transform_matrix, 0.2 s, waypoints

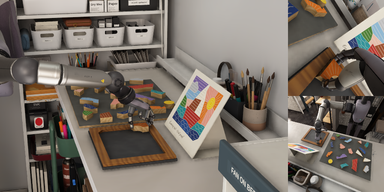R 553 -379 33, 0 -1 -100, 100 7 0, 48, tips 13 8 104, 20 70 106, 5 68 105, -8 36 47. Base. Camera 120 -1895 675, 27 91 -32, 96 -28 0
matrix: -0.072 0.997 0.004 0.553 0.997 0.072 -0.012 -0.379 -0.012 0.003 -1.000 0.033; gripper: 0.048; thumb: 0.013 0.008 0.104; index: 0.020 0.070 0.106; middle: 0.005 0.068 0.105; ring: -0.008 0.036 0.047
base: 0.000 0.000 0.000

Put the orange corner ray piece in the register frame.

gripper: 0.034; thumb: 0.013 0.009 0.104; index: 0.020 0.069 0.106; middle: 0.005 0.067 0.105; ring: -0.008 0.035 0.047
